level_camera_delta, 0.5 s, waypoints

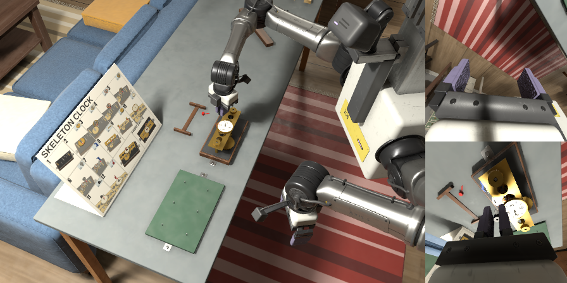R 39 1027 924, -1 100 0, 72 0 -69, 13. L 200 860 411, 0 100 0, -13 0 99, 94. Base. Camera 1946, 0 80 60, 100 0 0

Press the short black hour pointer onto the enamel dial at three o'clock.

R515500466499456499494 L500500500 B500500500
